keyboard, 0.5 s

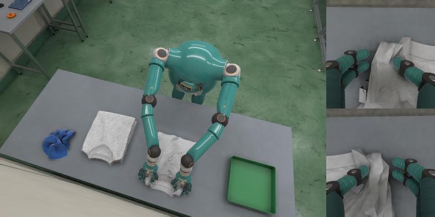R -89 1196 144, -21 83 -52, -96 -6 28, 38, tips 0 -28 146, 12 27 147, -12 27 147. L 113 1196 86, -11 83 -55, -96 6 28, 37, tips 0 28 145, 12 -26 146, -12 -27 147. Base. Camera 1218, 1 88 47, 100 -1 0

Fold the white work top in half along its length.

R> d1 f2 s1 x6 thumb 0 5 -1 index 0 -3 -1 middle 0 -3 -1 L> a1 f2 x5 thumb 0 -4 0 index 0 3 0 middle 0 3 -1
